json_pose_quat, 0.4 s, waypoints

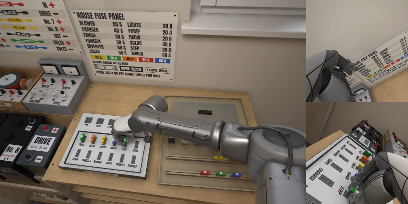R 610 -45 56, 0 6 -100, 9 99 6, 1, tips 17 41 134, 27 59 135, 7 59 135, -11 46 61. L 687 70 619, 0 0 -100, -100 0 0, 104, tips 9 10 133, 25 -112 135, 7 -113 135, -11 -113 131. Base. Camera 257 -187 711, 65 4 -76, 2 -100 -3
{"right": {"position": [0.610, -0.045, 0.056], "rotation": [0.000, -0.044, -0.999, -0.029], "gripper": 0.001, "thumb": [0.017, 0.041, 0.134], "index": [0.027, 0.059, 0.135], "middle": [0.007, 0.059, 0.135], "ring": [-0.011, 0.046, 0.061]}, "left": {"position": [0.687, 0.070, 0.619], "rotation": [0.000, -0.707, 0.707, 0.001], "gripper": 0.104, "thumb": [0.009, 0.010, 0.133], "index": [0.025, -0.112, 0.135], "middle": [0.007, -0.113, 0.135], "ring": [-0.011, -0.113, 0.131]}, "base": [0.000, 0.000, 0.000]}

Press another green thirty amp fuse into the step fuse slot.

{"right": {"position": [0.610, -0.045, 0.046], "rotation": [0.001, -0.044, -0.999, -0.029], "gripper": 0.000, "thumb": [0.017, 0.069, 0.121], "index": [0.023, 0.044, 0.129], "middle": [0.006, 0.046, 0.127], "ring": [-0.011, 0.047, 0.060]}, "left": {"position": [0.688, 0.070, 0.619]}}
